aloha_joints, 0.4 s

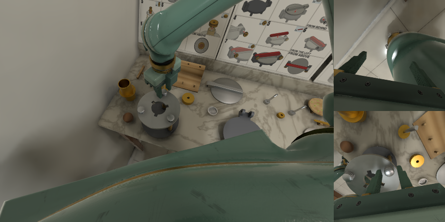R joints 119 20 -122 115 121 -71 75, 390 -75 968, -1 0 -100, 52 -85 0, 38. L joints -14 14 -27 63 15 -45 39, 118 235 468, 0 0 -100, 0 -100 0, 110. Torso joints 336. Base. Head -15 64. Camera 127 -16 1351, 42 -11 -90, -26 -97 0
[-0.242, 0.246, -0.475, 1.103, 0.269, -0.780, 0.681, 1.00, 2.075, 0.351, -2.125, 2.015, 2.103, -1.246, 1.304, 0.34, 0.336, 0.000, 0.000, 0.000, -0.261, 1.116]

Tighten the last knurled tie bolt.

[-0.242, 0.246, -0.475, 1.103, 0.269, -0.780, 0.681, 1.00, 2.073, 0.350, -2.125, 2.013, 2.104, -1.247, 1.293, 0.30, 0.336, 0.000, 0.000, 0.000, -0.261, 1.114]
